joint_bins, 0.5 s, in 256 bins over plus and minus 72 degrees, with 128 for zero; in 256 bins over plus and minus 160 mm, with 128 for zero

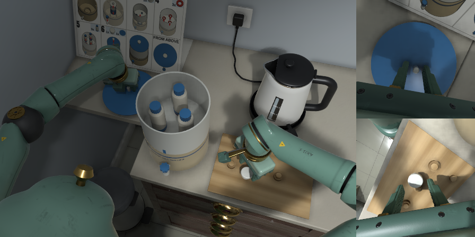R joints 101 62 -109 119 -122 91 84, 405 -288 65, 0 0 -100, 81 58 0, 50. L joints 86 11 -90 45 99 -82 61, 669 133 35, 26 0 -97, 0 -100 0, 30. Torso joints 358. Camera 60 -184 919, 49 12 -86, 14 -99 -6

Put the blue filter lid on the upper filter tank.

128 128 128 128 128 128 128 116 128 128 128 128 128 128 128 1 128
